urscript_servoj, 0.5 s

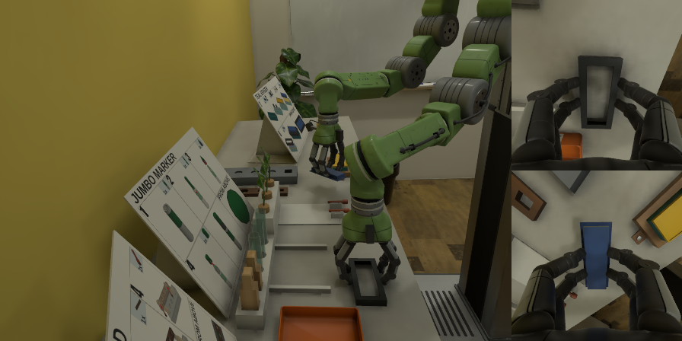R joints -35 7 30 60 140 118 -49, 458 68 71, 1 0 -100, -72 -70 -1, 27, tips 18 -22 146, 18 22 146, -18 21 146, -18 -22 146. L joints 43 6 30 52 147 105 105, 413 503 17, 0 0 -100, -100 -1 0, 50, tips 18 36 146, 18 -30 146, -18 -31 146, -18 35 146. Torso joints 818. Base. Camera 525 1158 526, 13 -92 -38, -99 -11 -8
servoj([-0.6129, 0.1166, 0.5224, 1.0477, 2.4440, 2.0592, -0.8547]) # right
rq_move(199) # right
set_thumb([0.018, -0.022, 0.146]) # right
set_index([0.018, 0.022, 0.146]) # right
set_middle([-0.018, 0.021, 0.146]) # right
set_ring([-0.018, -0.022, 0.146]) # right
servoj([0.7440, 0.1055, 0.5167, 0.9000, 2.5660, 1.8323, 1.8343]) # left
rq_move(153) # left
set_thumb([0.018, 0.036, 0.146]) # left
set_index([0.018, -0.030, 0.146]) # left
set_middle([-0.018, -0.031, 0.146]) # left
set_ring([-0.018, 0.035, 0.146]) # left
set_torso([0.818])
set_base([0.000, 0.000, 0.0000])

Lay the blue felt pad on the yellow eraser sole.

servoj([-0.4562, -0.1871, 0.6947, 1.3186, 2.3057, 2.2880, -0.7330]) # right
rq_move(229) # right
set_thumb([0.018, 0.003, 0.135]) # right
set_index([0.018, -0.014, 0.129]) # right
set_middle([-0.018, -0.013, 0.129]) # right
set_ring([-0.018, 0.011, 0.130]) # right
servoj([0.7441, 0.1074, 0.5154, 0.8984, 2.5666, 1.8306, 1.8349]) # left
rq_move(183) # left
set_thumb([0.018, 0.011, 0.140]) # left
set_index([0.018, 0.007, 0.131]) # left
set_middle([-0.018, 0.007, 0.131]) # left
set_ring([-0.018, -0.004, 0.132]) # left
set_base([0.000, 0.000, 0.0001])
